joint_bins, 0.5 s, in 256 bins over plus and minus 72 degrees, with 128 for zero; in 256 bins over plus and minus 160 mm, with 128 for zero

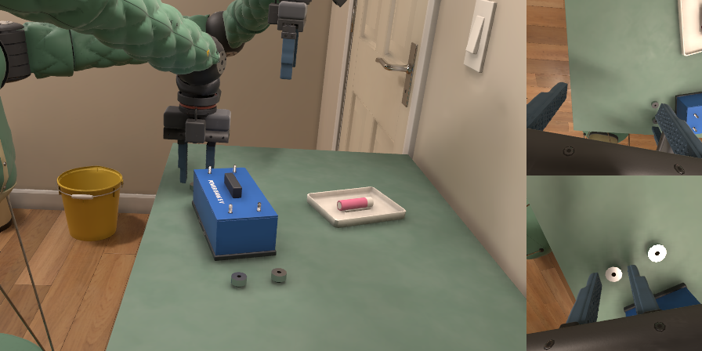R joints -54 146 59 123 112 -68 -20, 612 -67 29, 0 0 -100, 99 12 0, 33. L joints 94 32 -66 99 -82 115 -111, 752 96 207, 0 0 -100, 0 -100 0, 110. Torso joints 454. Camera 811 -984 416, -8 92 -38, 99 11 7

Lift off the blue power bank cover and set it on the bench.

137 123 133 124 139 117 129 78 128 128 128 128 128 128 128 255 128
